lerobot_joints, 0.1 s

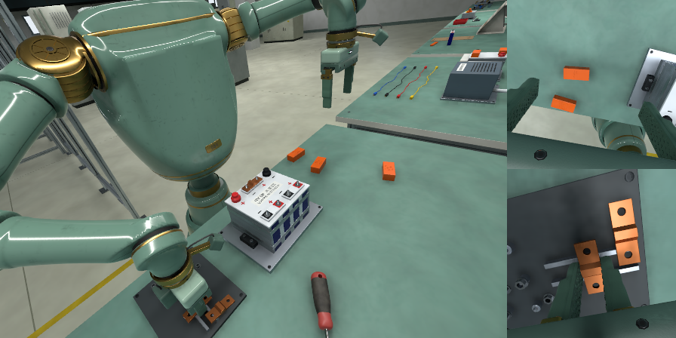R joints 51 57 -78 105 86 -86 -15, 386 -297 30, 0 0 -100, 100 0 0, 21. L joints 114 56 -109 116 -112 100 -153, 412 259 284, 0 0 -100, 0 -100 0, 110. Torso joints 406. Base. Camera 680 -335 504, -61 55 -57, 73 66 -15
{"right_j1.pos": 50.9, "right_j2.pos": 56.9, "right_j3.pos": -77.8, "right_j4.pos": 104.7, "right_j5.pos": 85.9, "right_j6.pos": -86.1, "right_j7.pos": -15.0, "right_grip.pos": 19, "left_j1.pos": 114.0, "left_j2.pos": 56.1, "left_j3.pos": -109.4, "left_j4.pos": 116.2, "left_j5.pos": -112.0, "left_j6.pos": 99.6, "left_j7.pos": -152.9, "left_grip.pos": 100, "t1.pos": 406.0, "forward.pos": 0.0, "left.pos": 0.0, "turn_left.pos": 0.0}

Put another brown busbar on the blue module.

{"right_j1.pos": 51.3, "right_j2.pos": 57.2, "right_j3.pos": -77.8, "right_j4.pos": 105.3, "right_j5.pos": 86.4, "right_j6.pos": -86.7, "right_j7.pos": -14.6, "right_grip.pos": 11, "left_j1.pos": 114.0, "left_j2.pos": 56.1, "left_j3.pos": -109.4, "left_j4.pos": 116.2, "left_j5.pos": -112.0, "left_j6.pos": 99.6, "left_j7.pos": -152.9, "left_grip.pos": 100, "t1.pos": 406.0, "forward.pos": 0.0, "left.pos": 0.0, "turn_left.pos": 0.0}
